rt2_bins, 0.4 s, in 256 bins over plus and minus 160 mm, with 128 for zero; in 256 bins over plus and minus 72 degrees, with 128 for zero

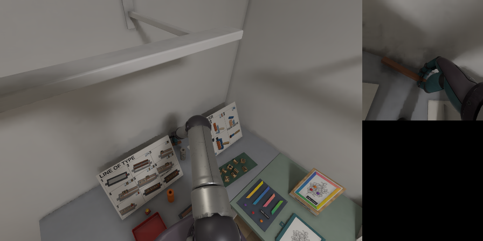R 709 -175 45, -5 -3 -100, 99 -10 -5, 9, tips 15 35 125, 24 58 125, 6 59 125, -10 41 58, -21 40 53. Base. Camera 18 116 979, 65 -32 -69, -44 -90 0

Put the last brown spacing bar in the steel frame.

0 122 114 143 126 144 110 255 128 128 128 128 128 128 128 128 128 127 129 127 128 129 127 128 128 128
